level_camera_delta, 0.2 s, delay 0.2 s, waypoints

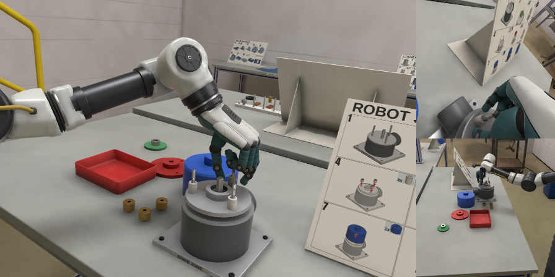R 66 266 557, 0 100 1, 98 0 -20, 16, tips 15 25 125, 15 68 125, 6 44 75, -10 40 66, -22 39 59. Base. Camera 387, 3 33 94, 100 -8 0

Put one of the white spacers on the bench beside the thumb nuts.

R500500500500500500490t500508500i500494500m500500500r500500500l500500500 B500500500
